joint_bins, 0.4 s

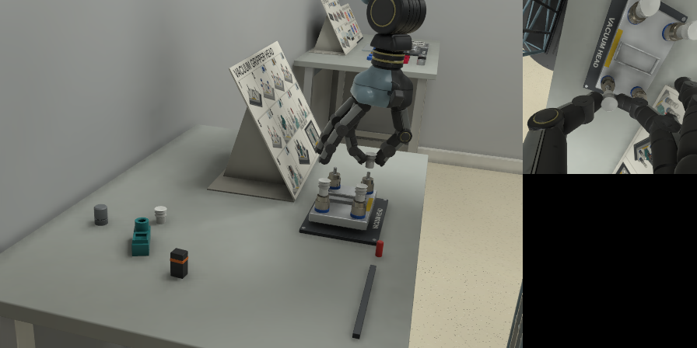R joints 15 83 12 141 13 -47 -50, 297 23 116, 5 3 -100, 89 45 6, 14, tips 0 -21 175, 30 96 176, 0 17 177, -30 95 176. Torso joints 910. Base. Camera 49 1141 488, 37 -86 -35, -91 -41 5

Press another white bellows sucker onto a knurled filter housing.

128 129 128 127 128 128 128 0 128 128 128 128 128 128 128 128 128 128 128 128 128 128 128 128
